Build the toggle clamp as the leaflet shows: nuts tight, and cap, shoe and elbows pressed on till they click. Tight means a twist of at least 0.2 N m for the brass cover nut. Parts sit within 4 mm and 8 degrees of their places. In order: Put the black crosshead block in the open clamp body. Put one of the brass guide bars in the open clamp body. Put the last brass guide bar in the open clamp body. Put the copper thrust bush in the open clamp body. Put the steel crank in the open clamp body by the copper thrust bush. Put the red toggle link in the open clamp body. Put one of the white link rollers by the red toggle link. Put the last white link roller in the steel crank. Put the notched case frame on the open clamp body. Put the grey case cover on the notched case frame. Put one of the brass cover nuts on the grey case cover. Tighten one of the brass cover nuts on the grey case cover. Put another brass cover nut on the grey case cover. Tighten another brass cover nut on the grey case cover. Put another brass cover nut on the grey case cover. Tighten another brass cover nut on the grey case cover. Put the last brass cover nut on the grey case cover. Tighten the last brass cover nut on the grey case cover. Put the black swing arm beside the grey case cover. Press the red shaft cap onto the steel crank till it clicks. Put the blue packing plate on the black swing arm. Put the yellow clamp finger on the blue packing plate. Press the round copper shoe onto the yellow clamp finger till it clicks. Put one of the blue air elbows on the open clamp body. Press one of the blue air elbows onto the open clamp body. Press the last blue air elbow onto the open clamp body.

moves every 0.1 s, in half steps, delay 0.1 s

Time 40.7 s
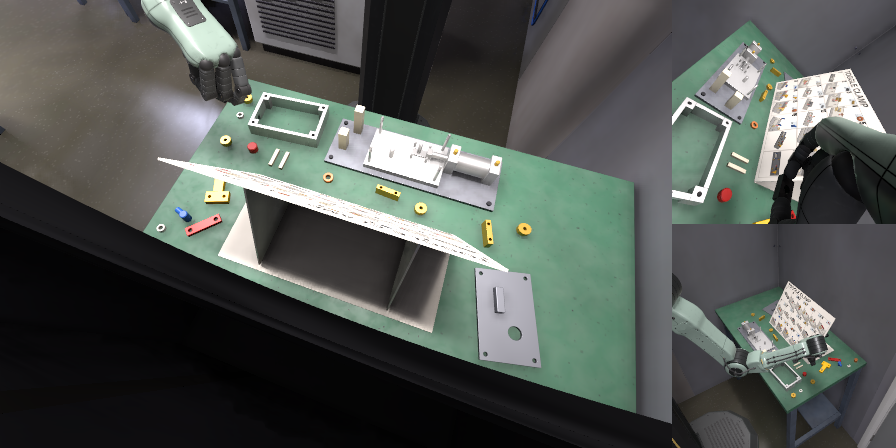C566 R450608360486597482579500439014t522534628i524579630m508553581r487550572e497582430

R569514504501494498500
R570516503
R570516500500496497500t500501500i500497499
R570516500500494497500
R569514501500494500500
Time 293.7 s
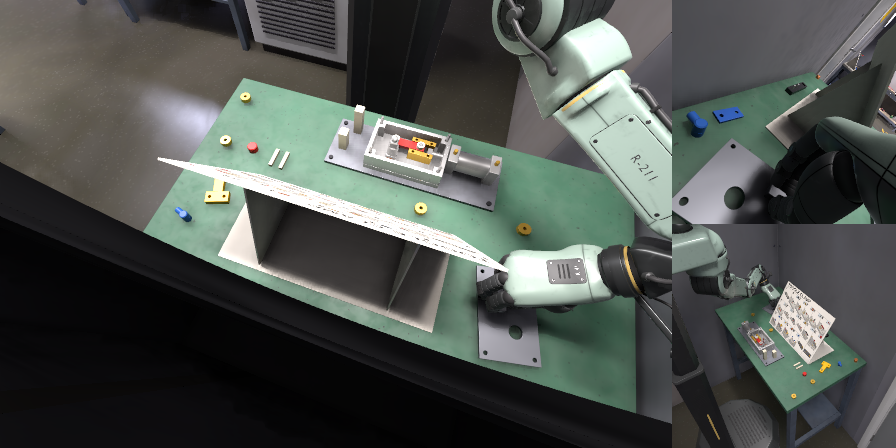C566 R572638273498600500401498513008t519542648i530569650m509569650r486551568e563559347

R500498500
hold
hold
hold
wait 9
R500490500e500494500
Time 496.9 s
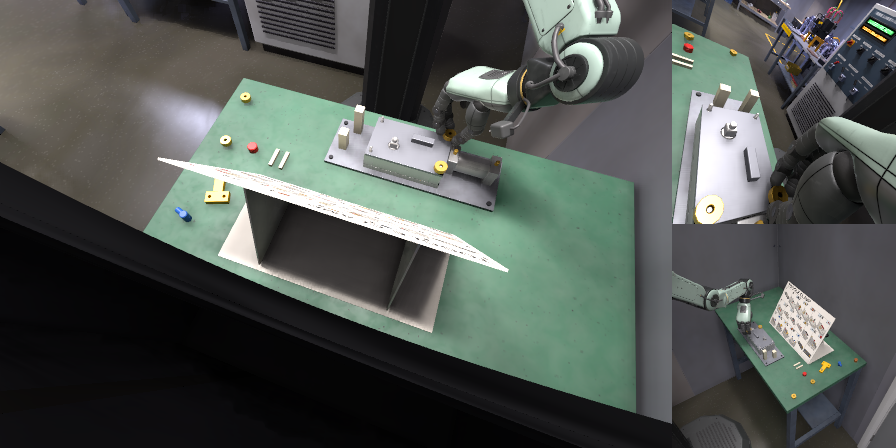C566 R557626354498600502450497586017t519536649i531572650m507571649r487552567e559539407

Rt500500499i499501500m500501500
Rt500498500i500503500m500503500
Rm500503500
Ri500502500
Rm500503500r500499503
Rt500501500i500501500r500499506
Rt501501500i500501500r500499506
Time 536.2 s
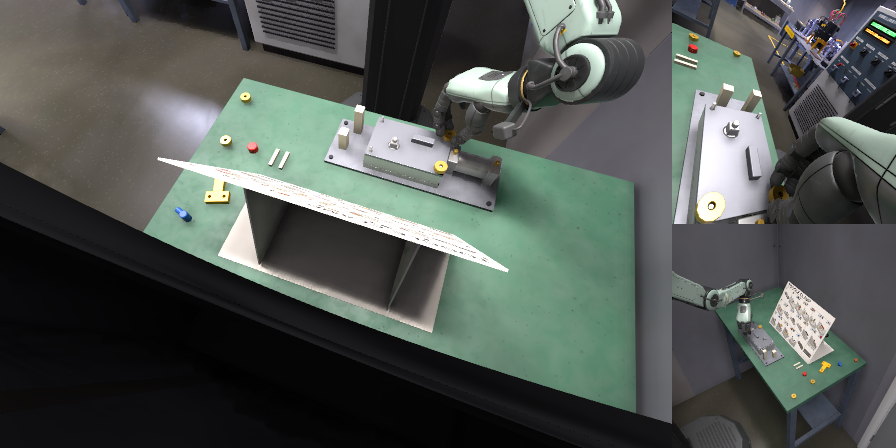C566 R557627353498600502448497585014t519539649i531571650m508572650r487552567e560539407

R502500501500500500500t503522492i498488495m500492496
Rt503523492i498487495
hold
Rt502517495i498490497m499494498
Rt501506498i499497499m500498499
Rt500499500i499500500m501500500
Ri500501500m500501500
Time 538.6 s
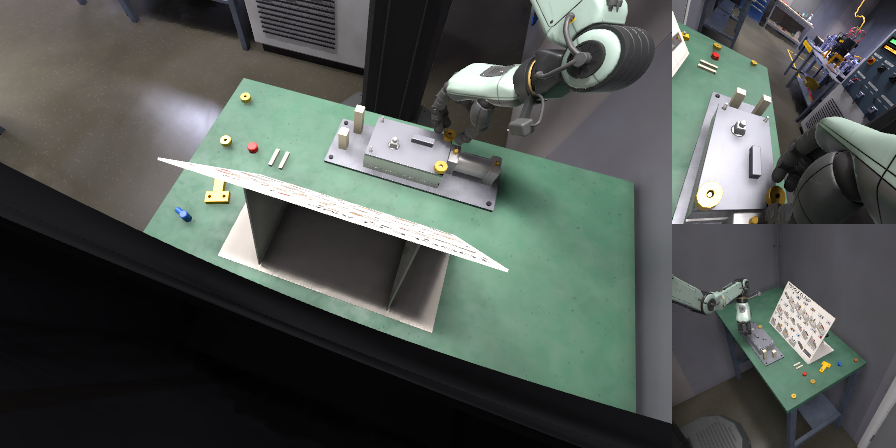C566 R557625354498600502433497574025t519534649i531578650m509578650r487549579e560543413

R500498500499462502500
R502500501500462500500
R502502501500462500500
R500502503499462502500
R499500502499464502500
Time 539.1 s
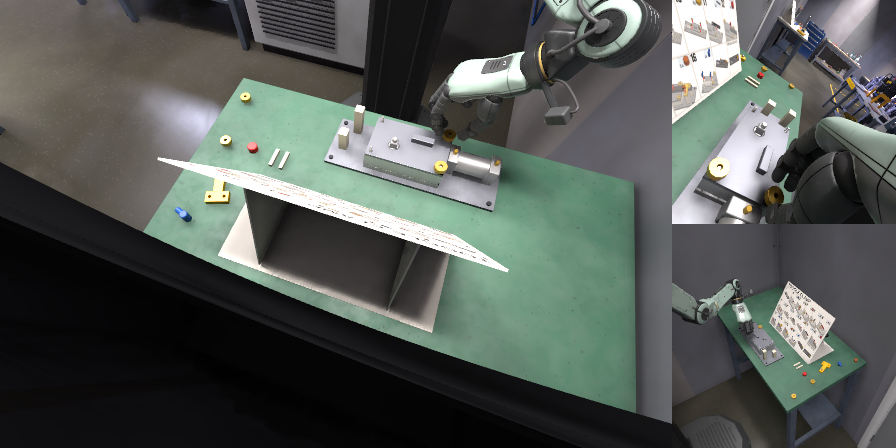C566 R558624354498600501411497545025t519534649i531578650m509578650r487549579e561550423

R500500500500464500500
R500500500498462499500
R499500502498462499500
R499500502499464502500
R502500501499464502500
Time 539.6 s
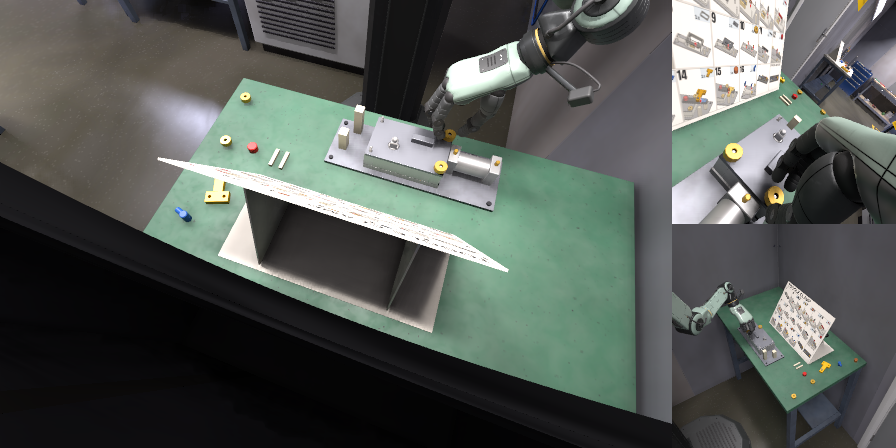C566 R558624354498600500400498510025t519534649i531578650m509578650r487549579e559556435

R502500501500462500500
R500500500500462500500
R499502502498464499500
R499502502498464499500
R499500502500464500500
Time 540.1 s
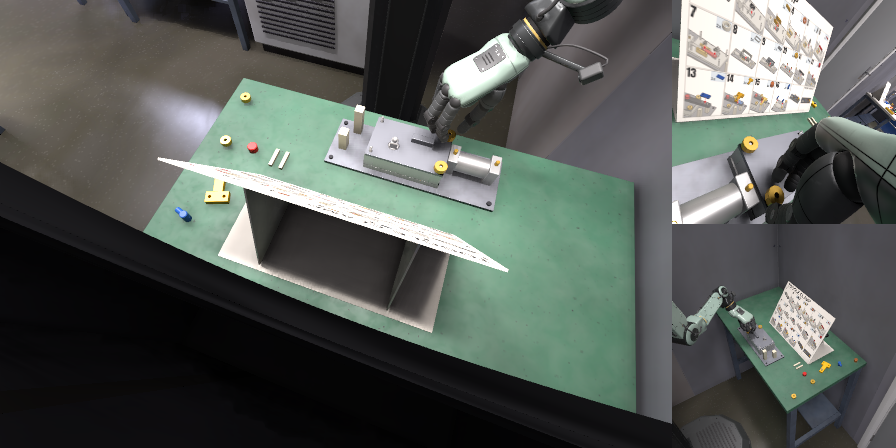C566 R558624354498600499404497474025t519534649i531578650m509578650r487549579e555560447

R500500500499464502500
R500500500497462500500
R499500502498462499500
R499500502498464499500
R499500502498464499500
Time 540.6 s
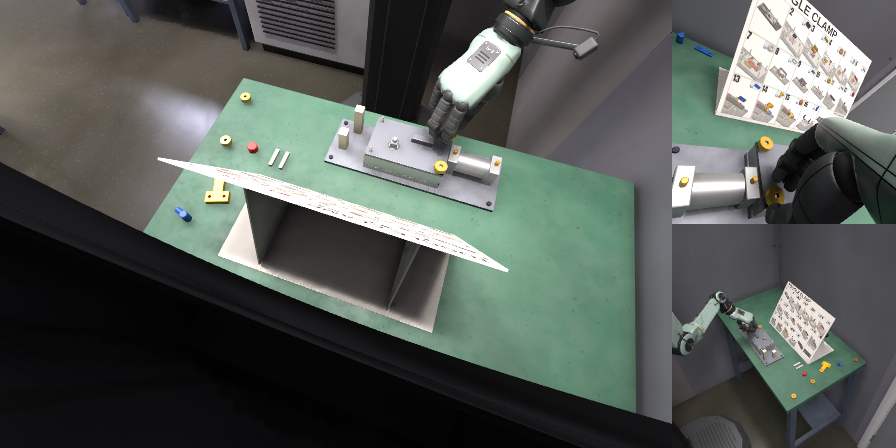C566 R558624355498600498419497441025t519534649i531578650m509578650r487549579e550563457

R499500502500462500500
R499502502500462500500
R500500500498464499500
R500500500498464499500
R499500502498462499500
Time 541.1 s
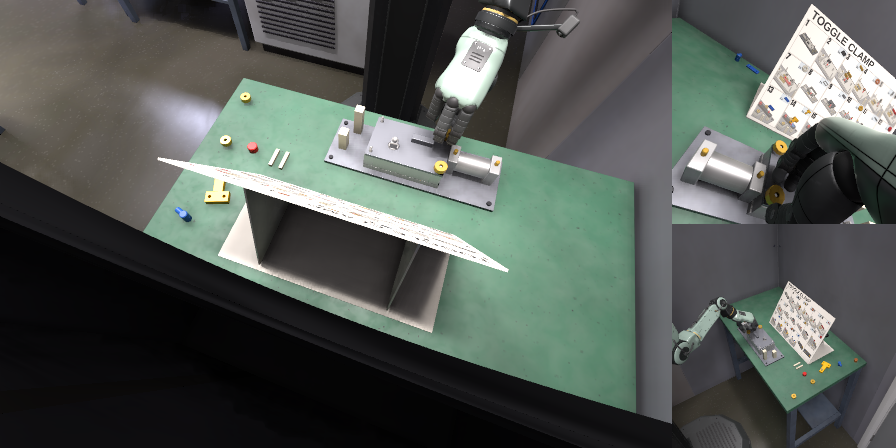C566 R558625355498600498443497418025t519534649i531578650m509578650r487549579e546564466

R499500502500462500500
R498500499500464500500
R500500500498464499500
R500500500498464499500
R497500500500462500500
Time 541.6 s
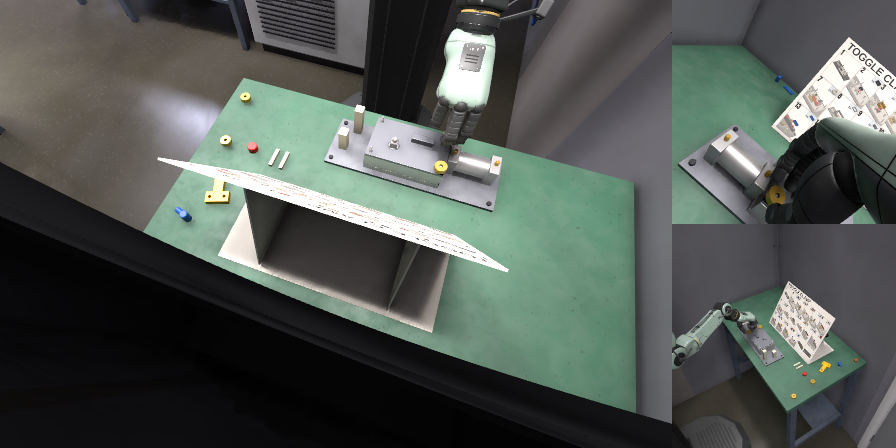C566 R558625356500600497479497402025t519534649i531578650m509578650r487549579e544564472

R497500500500462500500
R500500500500464500500
R500500500500464500500
R497500500501462498500
R497500500501462498500
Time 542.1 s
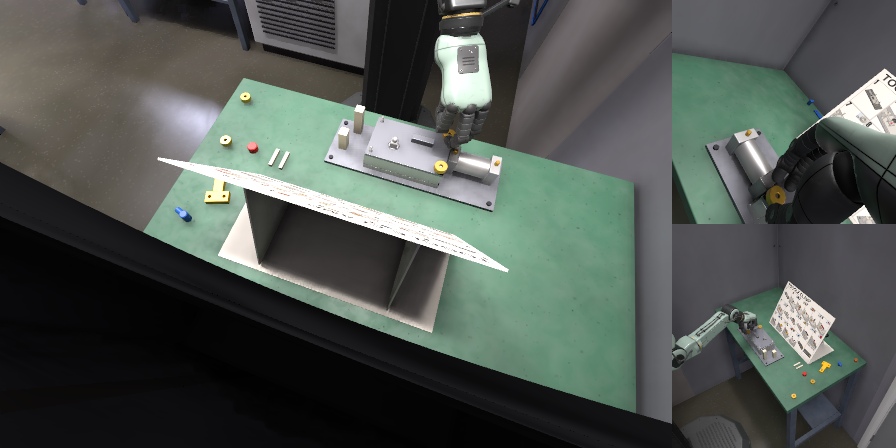C566 R558625356500600497515497401025t519534649i531578650m509578650r487549579e544564472

R498500499500462500500
R498500499500462500500
R500500500500464500500
R500500500500464500500
R500500500501462498500
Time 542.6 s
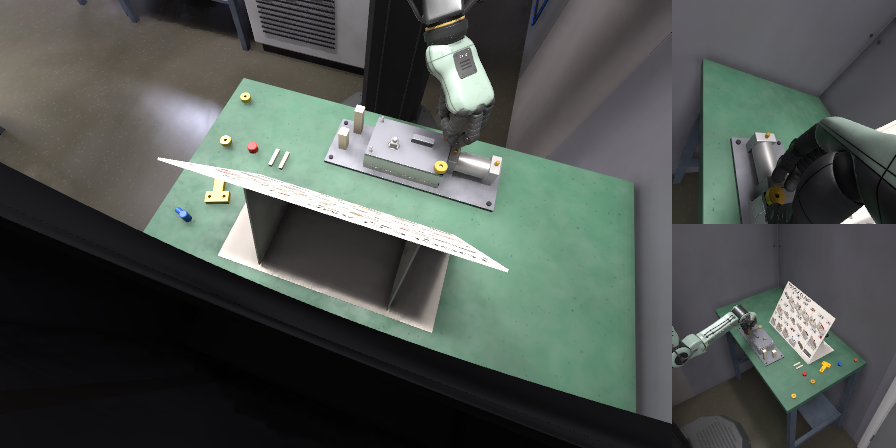C566 R557624356502600497550497413025t519534649i531578650m509578650r487549579e543564466

R498500499501462498500
R498500499500464500500
R500500500500464500500
R500500500502462501500
R498498499502462501500
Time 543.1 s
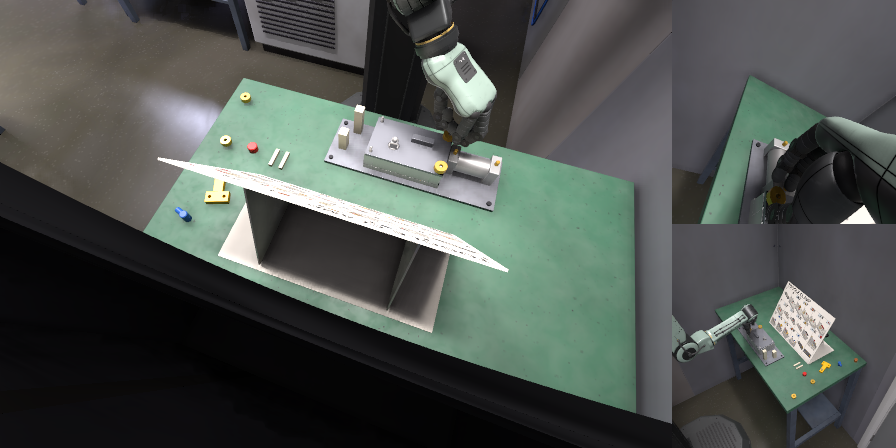C566 R557625356503600498577497437025t519534649i531578650m509578650r487549579e542563457

R498498499501464498500
R498500499501464498500
R498500499502462501500
R501500498502462501500
R501500498500464500500
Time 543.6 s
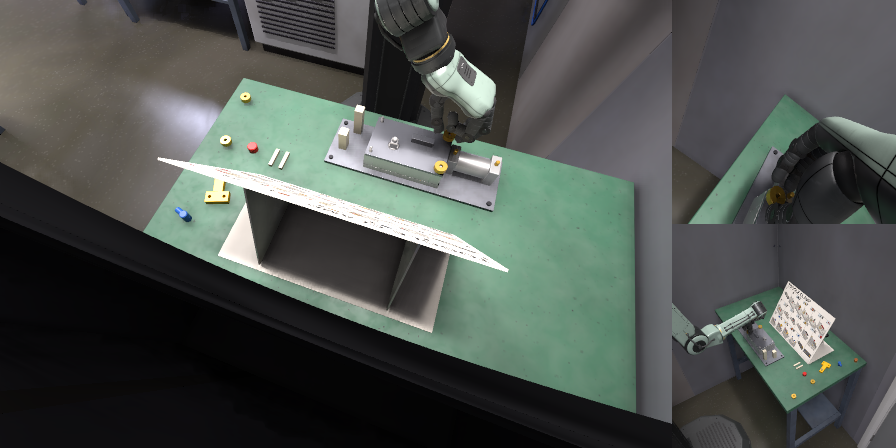C566 R556624356503600499595497469025t519534649i531578650m509578650r487549579e539560445

R501500498501464498500
R500500500503462500500
R498500499502462501500
R498500499500464500500
R501498498500466500500
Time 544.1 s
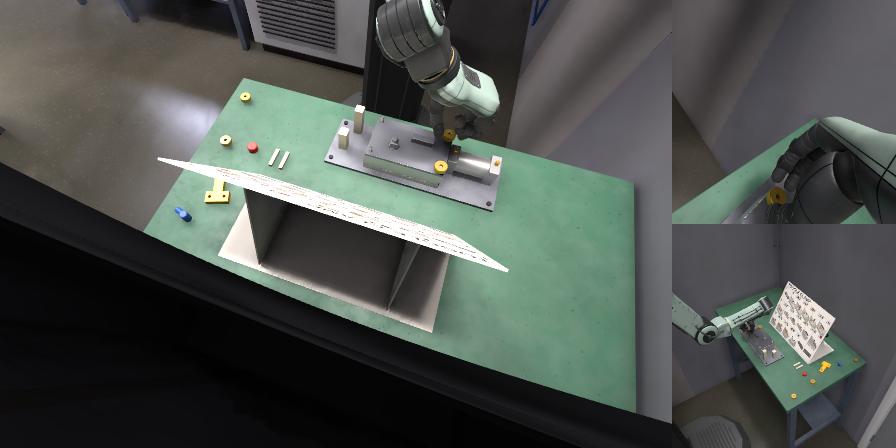C566 R556625355503600501600497505025t519534649i531578650m509578650r487549579e538556432

R503498500502478501500
hold
R499500502
hold
R500500500500498500500
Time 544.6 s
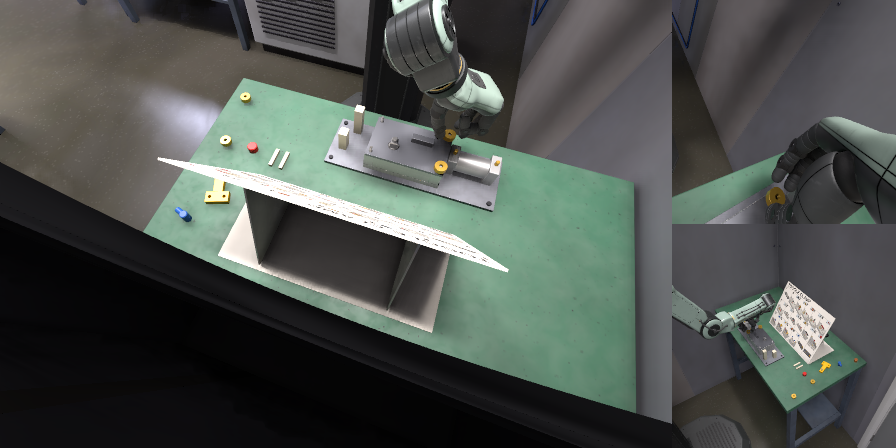C566 R556625355502600501598497521025t519534649i531578650m509578650r487549579e538553426

R500500500500484500500
R501500498500470500500
R500500497500464500500
R498500499500462500500
R500498500500462500500
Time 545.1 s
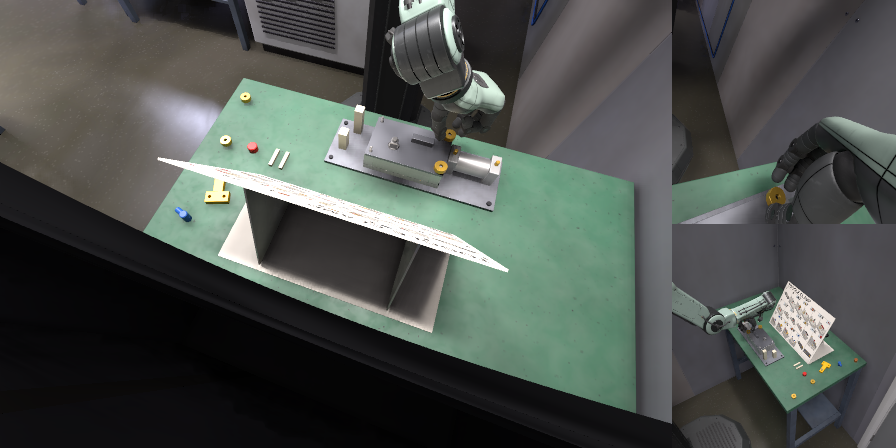C566 R556625355502600502592497540025t519534649i531578650m509578650r487549579e538550421

R500498500500464500500
R501500498500464500500
R501500498502462501500
R501498498502462501500
R500498500500464500500
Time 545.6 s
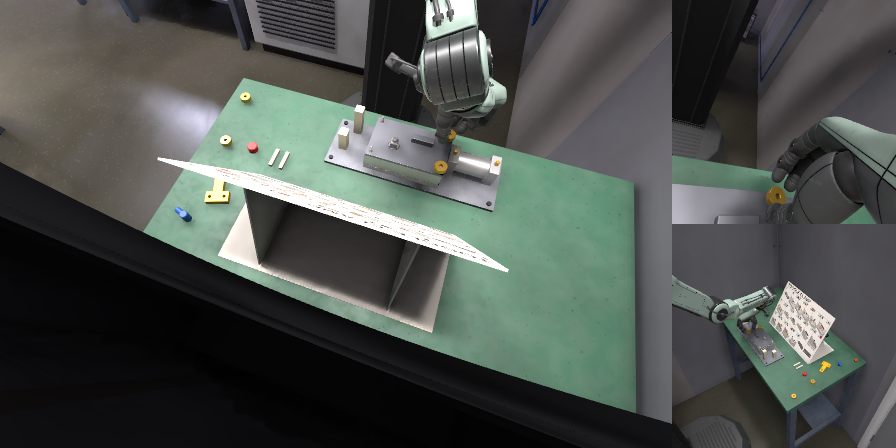C566 R556625354502600502571497570025t519534649i531578650m509578650r487549579e541543410

R502500501500464500500
R502502501500462500500
R501504498500462500500
R501506498502462501500
R501506498500464503500
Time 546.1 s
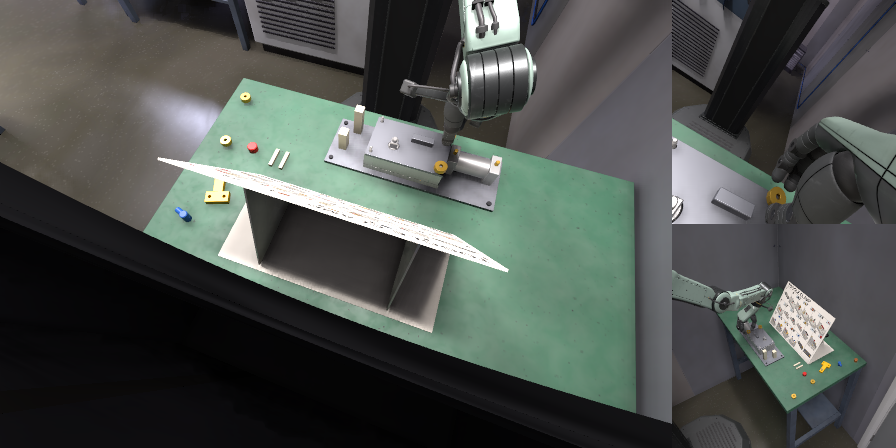C566 R556625354502600503541497591025t519534649i531578650m509578650r487549579e546536402

R501506498499466502500
R500504500500478500500
hold
hold
hold
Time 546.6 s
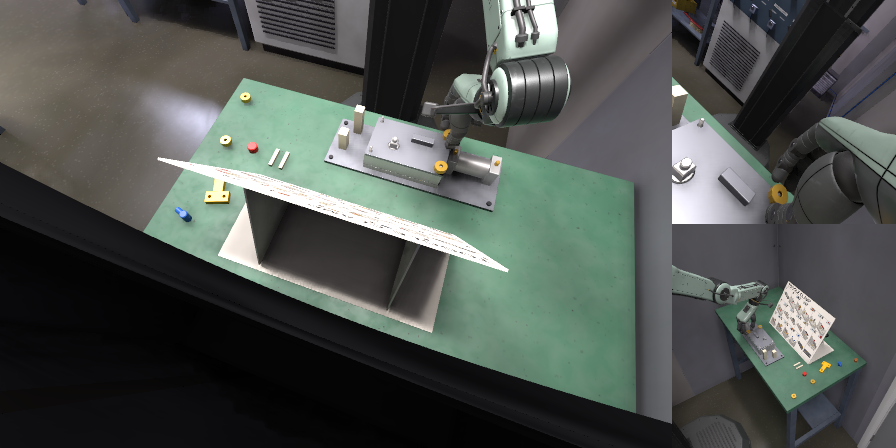C566 R556627354500600503518497598025t519534649i531578650m509578650r487549579e550531397

hold
Rt500502500i500498500m499498500
Rt500505500i500495500m499494500
Rt500505500i500495500
R499500502t500502500i500494500m500494500
Ri499499499m500499499
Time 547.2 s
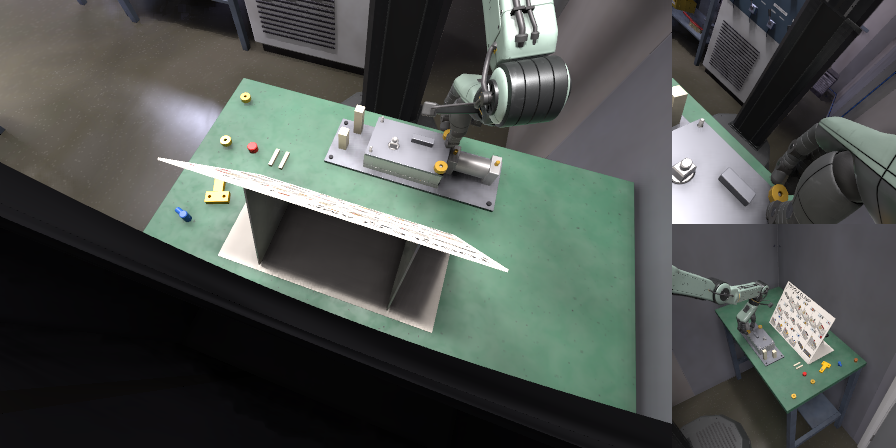C566 R556627354500600503519497598019t519537649i531574650m508574650r487549579e550531398

Rt501513496i498494498m500494497r500500499
Rt503526491i498489496m500489494r500500496
Rt504534487i498485495m499485493
Rt504532487r500500496
Rt504532487i497485494m499485493r500500497
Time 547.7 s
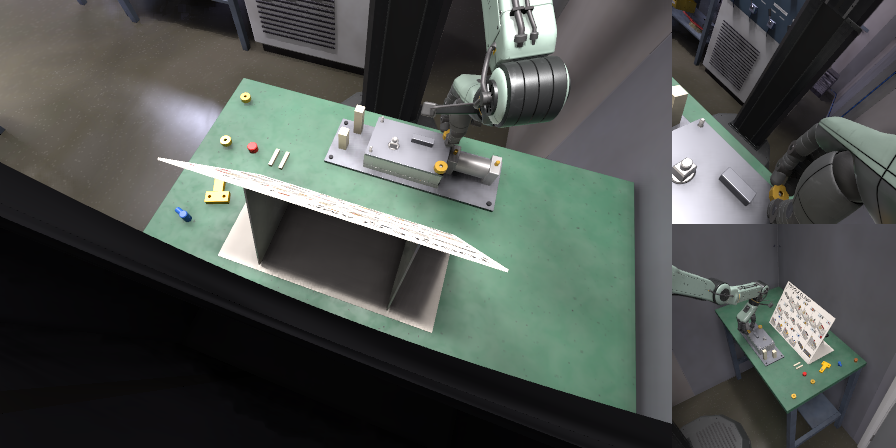C566 R556627354500600503519497598014t519539648i531572650m508572649r487549577e550531398

Rr500500497
Rr500501497
hold
Rr500501497
hold
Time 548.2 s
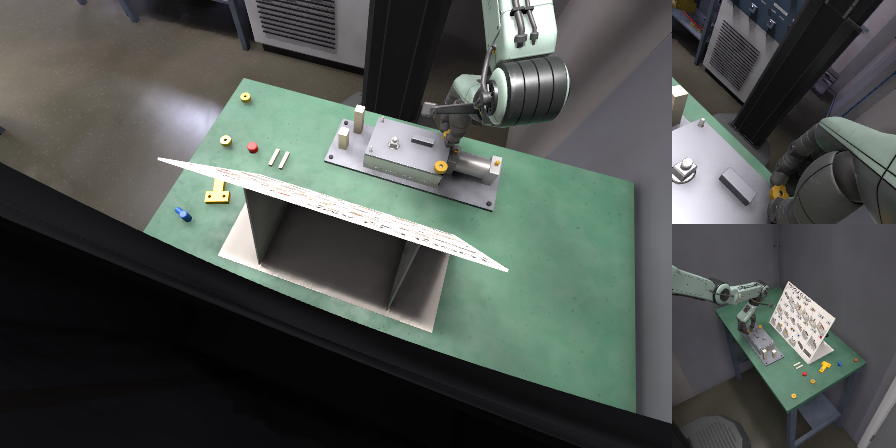C566 R556627353500600503519497598013t519540648i531571649m507571649r487550571e550531398

Rr500501497
hold
hold
R500500503500516500500
R500500503500532500500
